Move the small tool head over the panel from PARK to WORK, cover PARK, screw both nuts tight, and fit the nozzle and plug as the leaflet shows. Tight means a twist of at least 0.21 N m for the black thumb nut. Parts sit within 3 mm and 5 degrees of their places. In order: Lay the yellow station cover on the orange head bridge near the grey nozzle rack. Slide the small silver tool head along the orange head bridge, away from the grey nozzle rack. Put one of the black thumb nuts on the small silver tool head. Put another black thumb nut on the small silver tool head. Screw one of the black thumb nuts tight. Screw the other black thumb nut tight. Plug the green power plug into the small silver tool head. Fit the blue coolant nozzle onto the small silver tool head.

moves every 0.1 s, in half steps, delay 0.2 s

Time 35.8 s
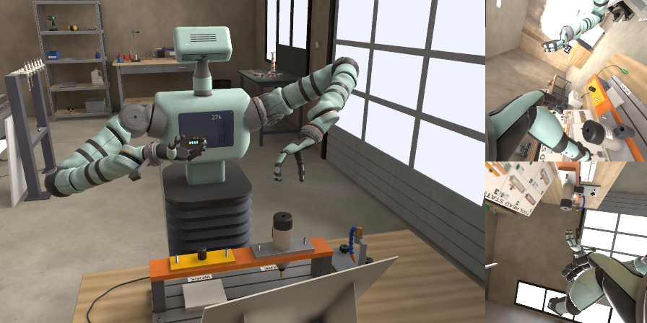C520 R469574490554436445584537540042t513512604i518567606m503566605e358609530 L531604501496594467585521548072t513503605i518418605m503418606e583542584

R502524500538504502500 L475530484501520478500e475510452
R502524500538504502500 L480522490502516482500e498538463
R504524501538504502500 L491510494500508490500e508538479
R506524501536504504500 L500500500499502496500e506518493
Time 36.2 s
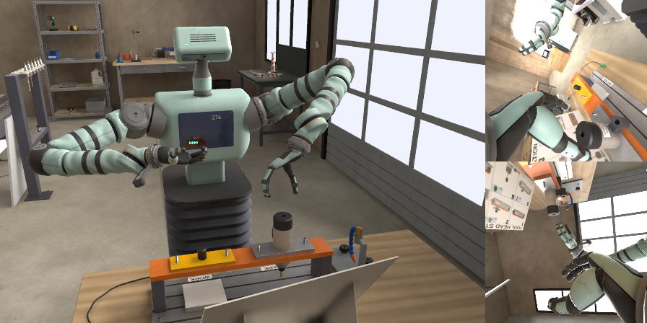C520 R469581489553455428585525547042t513512604i518567606m503566605e355592526 L525612496508594468594503533072t513503605i518418605m503418606e578545574

R503524503536504504500
R502524500538504504500 L499498504
R502524498538506504500
R502526498536506504500
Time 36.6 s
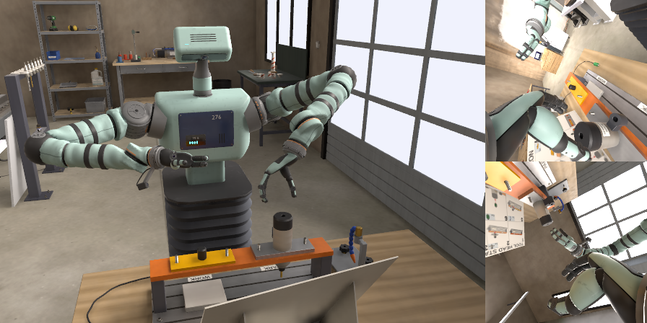C520 R470588489551478417586513549042t513512604i518567606m503566605e355585525 L525613495511594468595500531072t513503605i518418605m503418606e579547573

R504526499536508504500
R504526499538508506500
R504526501538508506500
R504524499536508506500
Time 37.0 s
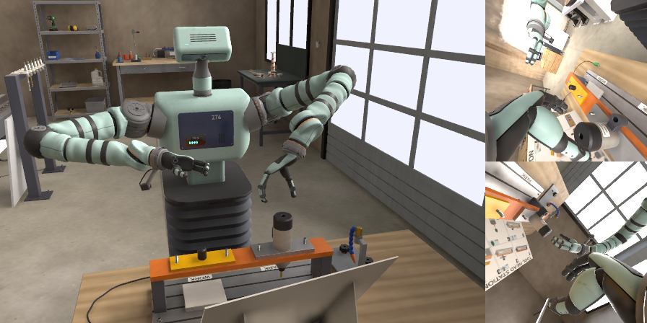C520 R470595488546504411589502546042t513512604i518567606m503566605e358579522 L524613495511594468595500531072t513503605i518418605m503418605e579547573

R504526499535510507500
R502526498537510508500
R503526497537510508500
R505528497535510507500
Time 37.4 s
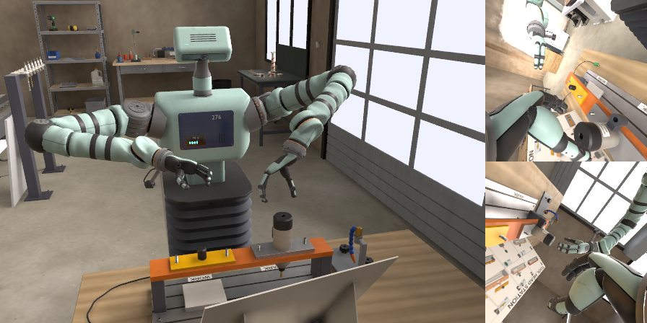C520 R471602487539531413592495539042t513512604i518567606m503566605e361574519 L525613495511594468595500531072t513503605i518418605m503418606e579547573

R505528497535512507500
R505528497535512509500
R505528497535512509500
R505530495534512511500e530470482
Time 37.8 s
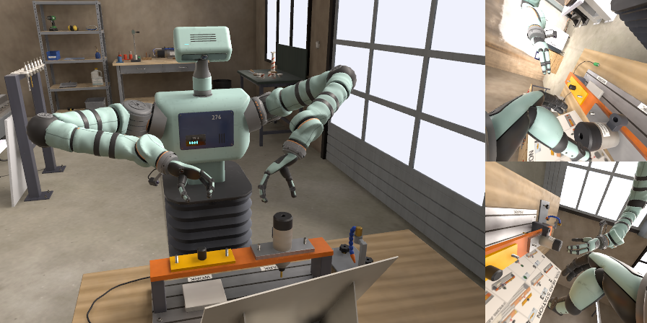C520 R471610486530555422595491530042t513512604i518567606m503566605e366569516 L525613495511594468595500531072t513503605i518418605m503418606e579547573

R503530495534514511500e535468481
R505528497532514511500
R502520498523508509500
hold
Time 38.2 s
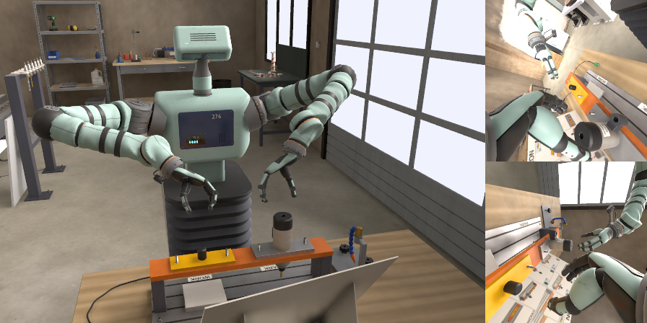C520 R472618485517576437598493518042t513512604i518567606m503566605e373564512 L525613495511594468595500531072t513503605i518418605m503418605e579547573

hold
hold
hold
hold
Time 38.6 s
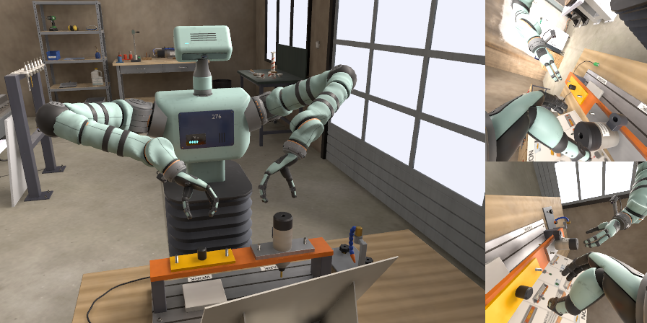C520 R472620485513580442599495515042t513512604i518567606m503566605e374562512 L525613495511594468595500531072t513503605i518418605m503418606e579547573

R499496504 L498494502
hold
hold
hold
